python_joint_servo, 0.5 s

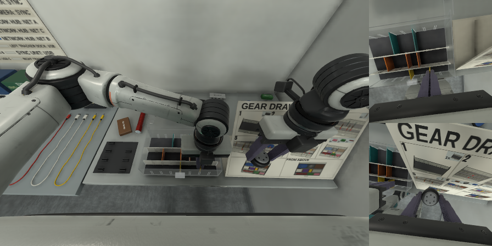R joints 91 66 -82 139 97 -95 74, 299 -234 157, 0 0 -100, 0 -100 0, 56. L joints 89 3 -98 107 87 -82 104, 302 -57 73, 0 0 -100, -1 -100 0, 2. Torso joints 396. Base. Head 0 52. Camera 145 0 518, 62 0 -79, 0 -100 0
right.servo_j([1.582, 1.144, -1.431, 2.427, 1.685, -1.664, 1.290])
right.gripper.move(0.056)
left.servo_j([1.552, 0.049, -1.713, 1.874, 1.512, -1.437, 1.820])
left.gripper.move(0.002)
torso.move(0.396)
base.move(0.000, 0.000, 0.000)
head.move(0.001, 0.907)

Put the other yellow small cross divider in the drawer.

right.gripper.move(0.049)
left.servo_j([1.548, 0.052, -1.717, 1.876, 1.508, -1.434, 1.820])
left.gripper.move(0.000)
head.move(0.003, 0.906)
